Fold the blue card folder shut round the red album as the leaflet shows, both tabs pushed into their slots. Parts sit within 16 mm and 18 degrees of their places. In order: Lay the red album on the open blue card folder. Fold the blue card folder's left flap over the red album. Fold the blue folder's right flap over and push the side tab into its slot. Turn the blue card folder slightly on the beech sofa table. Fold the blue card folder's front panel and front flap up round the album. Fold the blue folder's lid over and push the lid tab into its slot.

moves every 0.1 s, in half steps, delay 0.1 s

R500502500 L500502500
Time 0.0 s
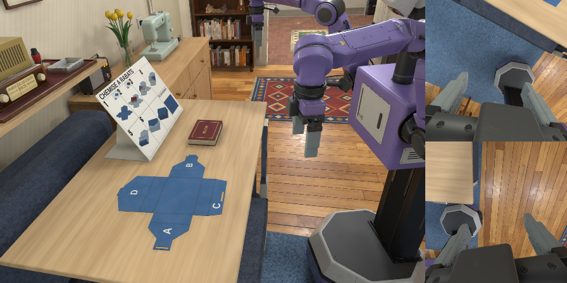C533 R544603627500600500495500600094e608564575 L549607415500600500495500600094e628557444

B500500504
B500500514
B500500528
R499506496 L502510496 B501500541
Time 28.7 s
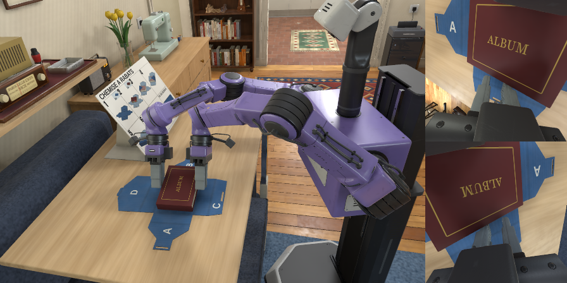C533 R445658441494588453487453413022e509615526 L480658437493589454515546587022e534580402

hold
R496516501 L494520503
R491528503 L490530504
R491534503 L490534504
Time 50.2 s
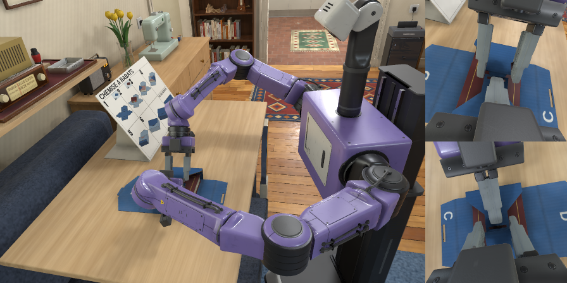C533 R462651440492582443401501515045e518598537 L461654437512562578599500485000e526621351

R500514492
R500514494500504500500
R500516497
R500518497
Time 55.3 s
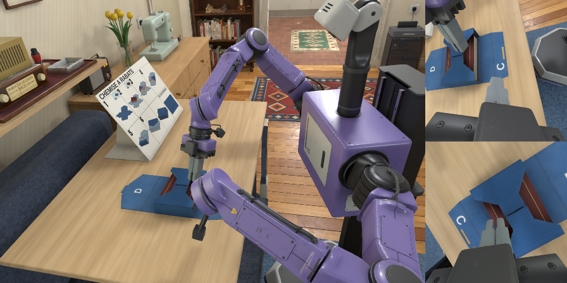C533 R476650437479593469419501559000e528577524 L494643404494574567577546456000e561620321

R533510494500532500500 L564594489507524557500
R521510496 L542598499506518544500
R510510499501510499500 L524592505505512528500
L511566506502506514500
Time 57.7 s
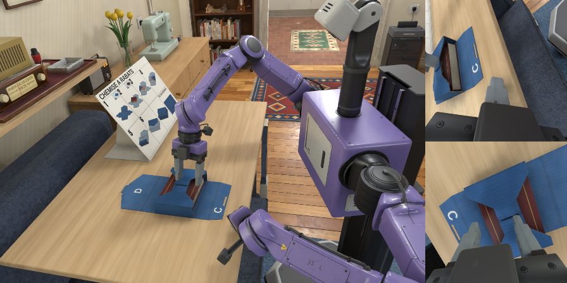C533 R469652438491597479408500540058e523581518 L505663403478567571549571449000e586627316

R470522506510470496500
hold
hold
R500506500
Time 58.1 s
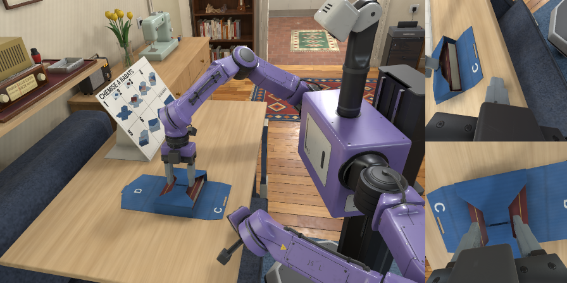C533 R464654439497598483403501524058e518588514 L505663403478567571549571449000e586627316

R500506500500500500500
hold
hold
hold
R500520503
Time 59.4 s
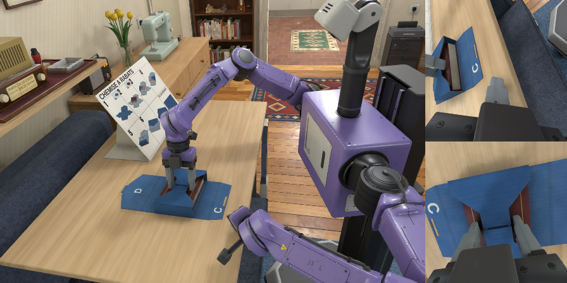C533 R464658440497598483403501523058e517590514 L505663403479567572549571449000e586627316

R500508500500500500493
hold
R500508500500500500493
hold
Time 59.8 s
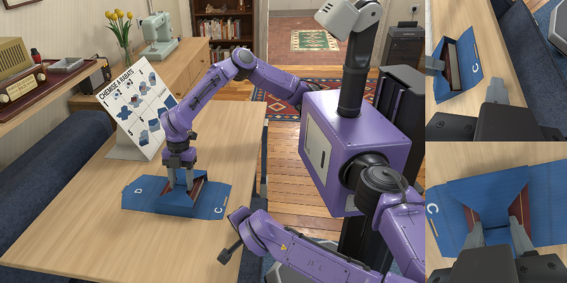C533 R464658439497598483403501524046e517590514 L505663403479567572549571449000e586627316

hold
R500508500500500500504
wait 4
R500498500
R500488500
R506476500500506500500
R514470498500510500500
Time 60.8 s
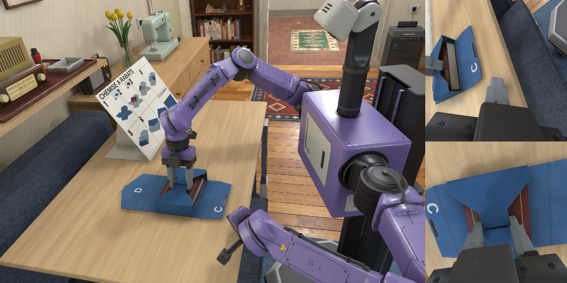C533 R464657440497599483403501524045e517589514 L505663403479567572549571449000e586627316

R521468496500518500500
R526474495501526501500
R531484495499532501500e523468504
R537492496500536500500e525468504
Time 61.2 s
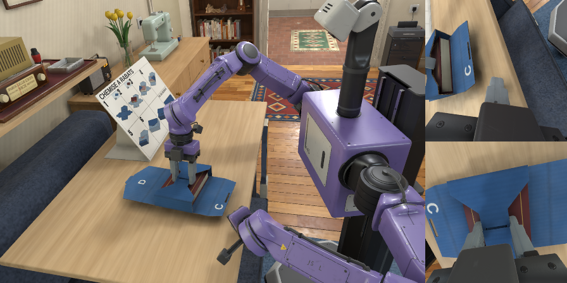C533 R468651439495599484406501535045e520585514 L505663403479567572549571449000e586627316

R540498496500538500500
R541502494500538500500
R540506493500538500500
R538506494500538500500
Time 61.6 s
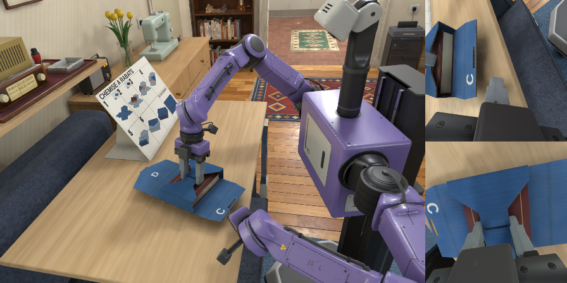C533 R474650438491599485417501555045e525579514 L505663403479567572549571449000e586627316

R534506495500534500500
R531506495500530500500
hold
hold
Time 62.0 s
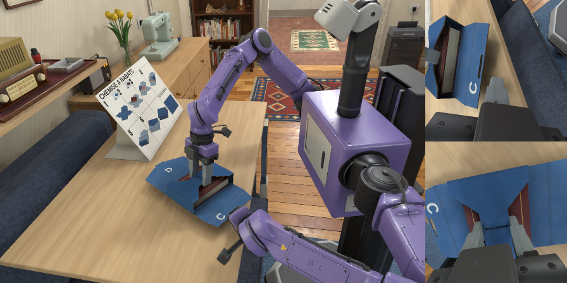C533 R480650437488599488430501571045e530574512 L505663403479566572549571449000e586627316

R503504500500502500500
hold
hold
hold
hold
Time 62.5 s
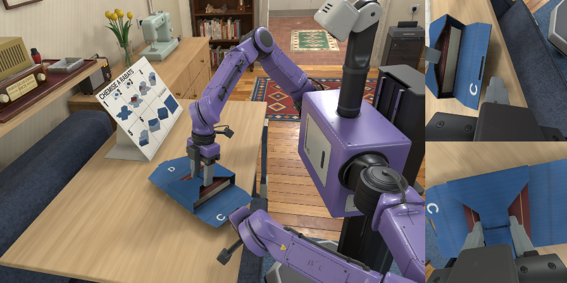C533 R481650437488599488431501573045e531573511 L505663403479567572549571449000e586627316

R500506500 L495508513
L486508524
L482502528
R500506500 L481492523
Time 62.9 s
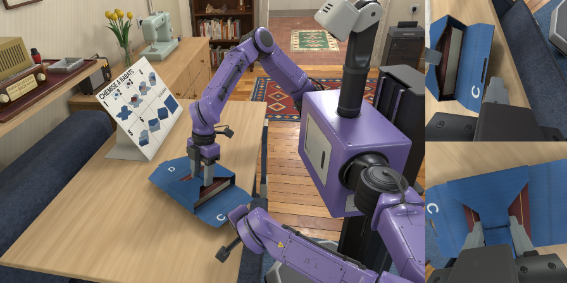C533 R481650437488599488431501573045e531573511 L503663405479567572548571449000e584627316

R501512501 L484478518
R504520499 L485466519
R506532497 L479462528
R504542496 L469468534
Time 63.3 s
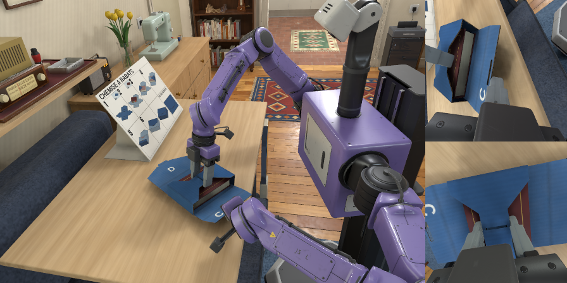C533 R480651437487599489432499573045e531573510 L501659408479567571549571449000e579626316

R501544499e484512501 L462478538
R501538499 L462488538
R503526500 L471494533
L481500521
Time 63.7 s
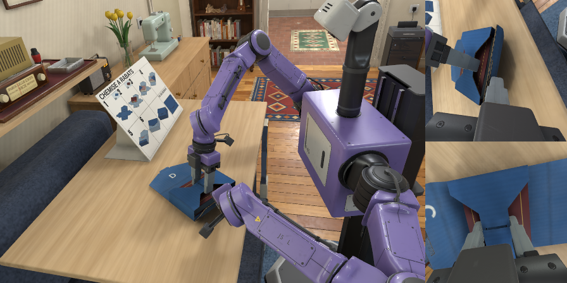C533 R481658437488599488431501573045e529574510 L494653414479567571549570448000e569624318

L504514499
R501510499501500501515 L525528477
L535540464
R500506500500498500509 L535542467
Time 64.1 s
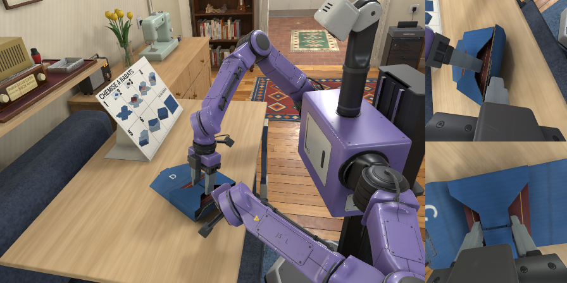C533 R481658437488599488431501573050e528575510 L495654415479567571549571449000e568624319

R496488507503492500500 L522532479
R488472517506482500500
R476470530514466500500
R465478541521450499500
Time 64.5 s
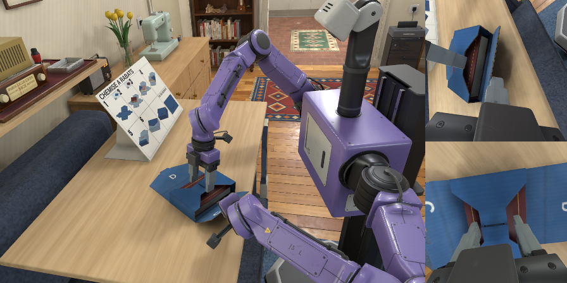C533 R480655438489599489427499568059e529575511 L499658410478566572548571449000e575626317

R456492550527438499500
R449500554528432498496e470534509
R446502556530428500500e470536509
R444504558530428500497
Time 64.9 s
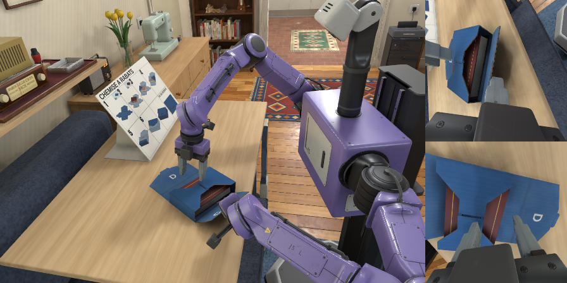C533 R472652447491600501407491536055e525578513 L499658410479567572549571449000e575626317

R444504558530428500500
R443506559530428500500
R441512560530428500500
R436522563531426501500
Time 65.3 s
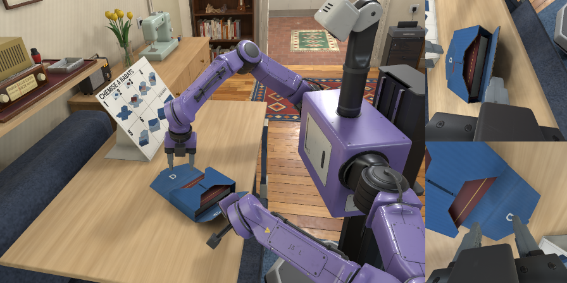C533 R462651456488598514401489491055e521584514 L499658410479567572549571449000e575626317

R430534568531426501500e475540520
R426544570528428501500e472546526
R430552566525436501500e476546528 L500508500
R442558555521448502500e479544525
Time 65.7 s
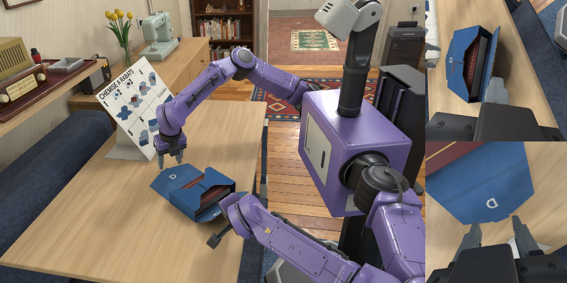C533 R450656468480595524414495449055e517590517 L499658410478566572548571449000e575626317

R462558538516464502500
R478552521508480500500
R490538510504490502500
hold
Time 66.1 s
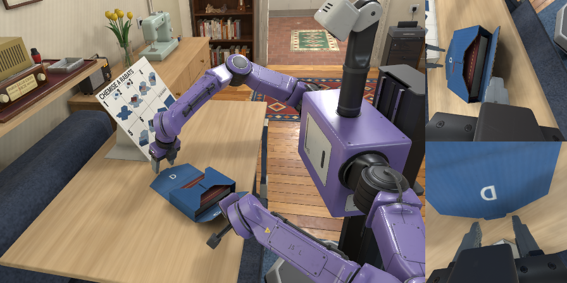C533 R443664474475593527427500432055e514597520 L499658410479567571549571449000e575626317

hold
hold
hold
R500514503500502500503
R498518504
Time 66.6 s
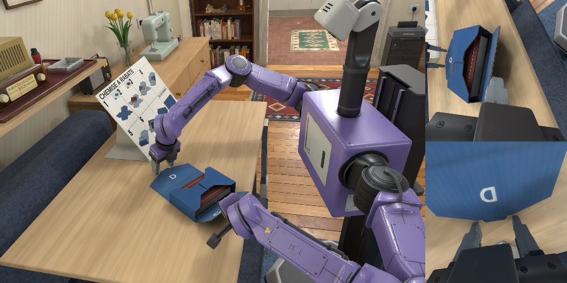C533 R443665474474593528428500431055e513598520 L499658410479567572549571449000e575626317

R498518504500502500496
hold
R499512501500500500496
hold
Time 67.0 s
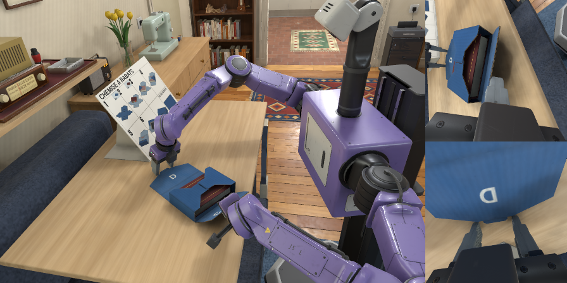C533 R443666475474593528427500432053e513598520 L499658410478566572548571449000e575626317

R499512501499500499496
hold
R499512501500500500496
hold
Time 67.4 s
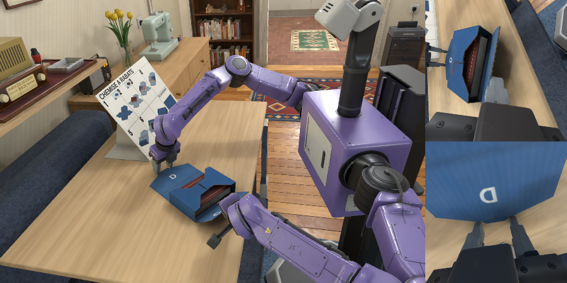C533 R443666475475593528427500432046e513598520 L499658410478566572548571449000e575626317

R499512501500500500496
hold
R499512501500500500496
hold
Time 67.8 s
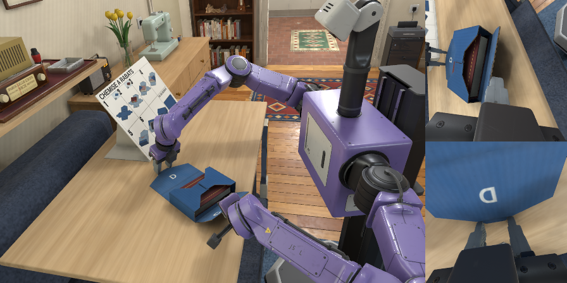C533 R443666475474593528427500432039e513598520 L499658410478566572548571449000e575626317

hold
L497506503
L487498509
L475488518499500499500
L465482530492500491500e432492518
L461480537485500484500
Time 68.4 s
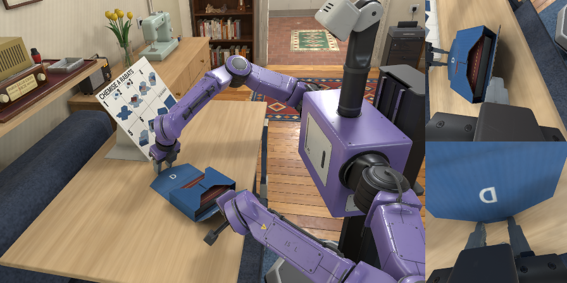C533 R443666475474593528427500432039e513598520 L498657411479567571549571449000e573625317

L459486541477500478500
L461494540471500475500
L468502533468500472500
L474506527467500471500
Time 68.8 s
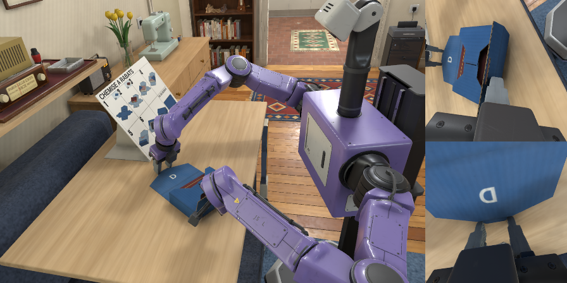C533 R443666475474593528427500432039e513598520 L490653418489578561557555439000e556621323

L481510518467500471500
L485512514467500468500
L490514512467500468500
R500510497 L490518512467500468500
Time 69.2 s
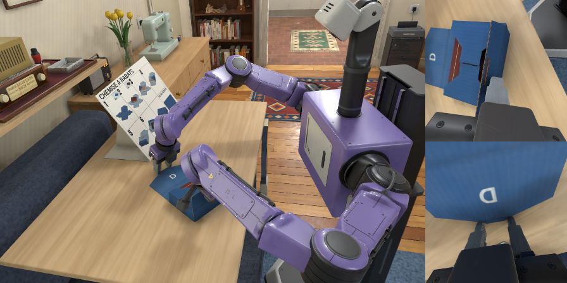C533 R443666475474592528427500432039e513598520 L487653421505590544565531431000e542614334

R502502496501500501500 L491520511468500472500
R503488494505500506500 L494522508474500475500
R507464490512500513500 L496522504481500482500
R512442486522500521500 L499524501488500487500
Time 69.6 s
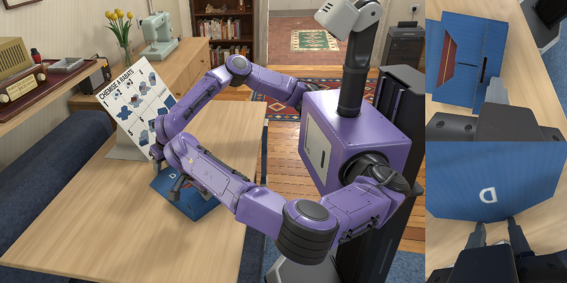C533 R443664475472591530427500432039e513597520 L486654422521594527569506428000e533607345

R519426479527498526500e525446465 L500524500e488508514
R525420474530498529500e531444457 L501524499
R531422466530500529500e534446449
R534428460527500526500e536450442
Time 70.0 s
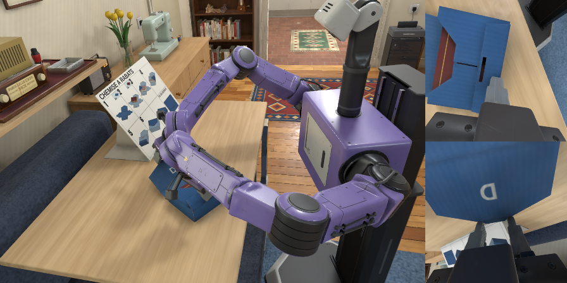C533 R446651473458579544427499432039e517589514 L486655423524594523569500427000e530606349

R534440460523500522500e533458444
R531456463517500515519e527468456
R521476475511500509500
L501520499
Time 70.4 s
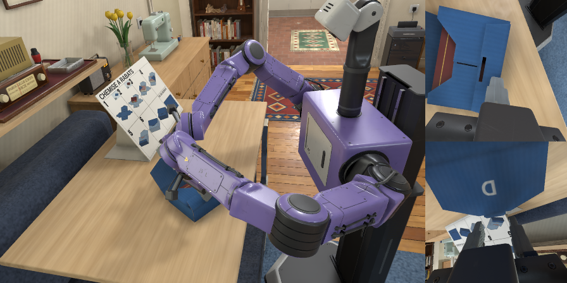C533 R451640466449567554427499432058e523581505 L486655423524594524569501427000e530607349

hold
R500508500499502499500
R499510501490514498500
R498514504480530497500
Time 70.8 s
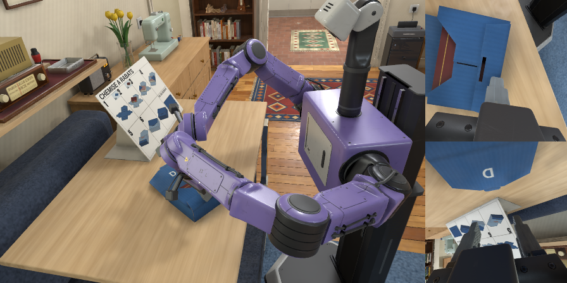C533 R452638466449566555426499432058e524580503 L486655423524594524569501427000e530607349

R497516508472546493503
R495518510466554493497
R495516510463558493496
R497516508462560492500e485524495
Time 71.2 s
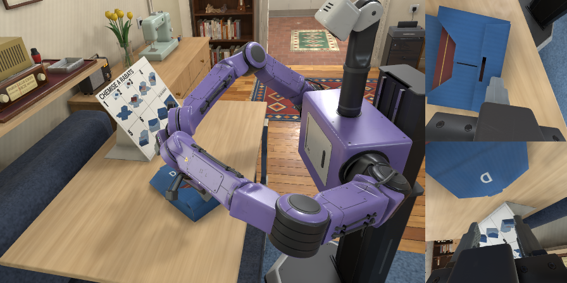C533 R452640467466576555411493455055e523581501 L486655423524594524569501427000e530607349

R497516508462560492500
R497518506462560492497
R496518504462560492500
R496520504462560492500
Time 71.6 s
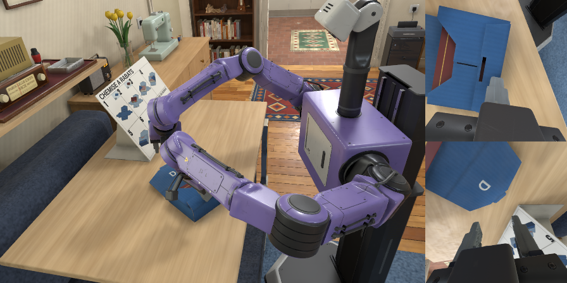C533 R451641469486588546401491487054e521585500 L486655423524594524569501427000e530607349

R494524505462560492500
R491530505463560493500
R491538505463560493500
R491544503462560492503
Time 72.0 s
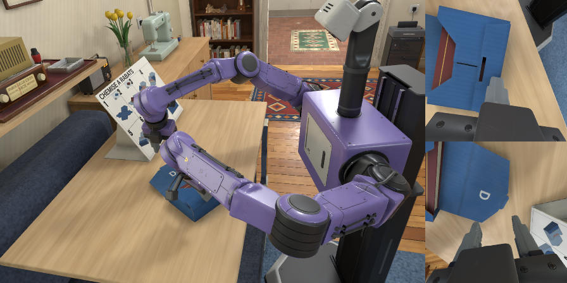C533 R451643470503596527403497525054e518589502 L486655423524594524569501427000e530607349

R489546502462560492500e483522549
R487544501462560492496e486522552
R487542501466556493500e488518552
R490538501469548493500
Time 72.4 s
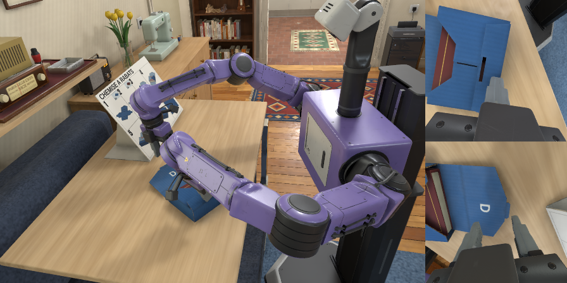C533 R449650470514599498421512560053e515592510 L486655423524594524569501427000e530607349

R493528501480530497500
R494518500490514498500
hold
R499508499500502500503
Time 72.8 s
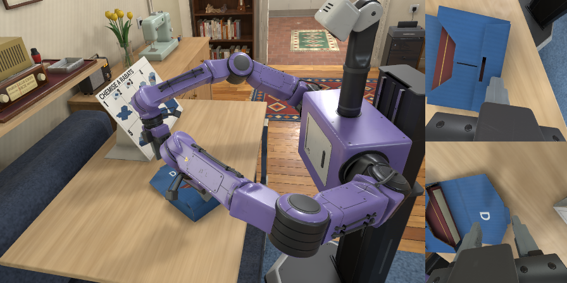C533 R448654470515598485433521571053e515594516 L486655423524594524569501427000e530607349

R500508500500500500500
R500508500500500500496
hold
hold
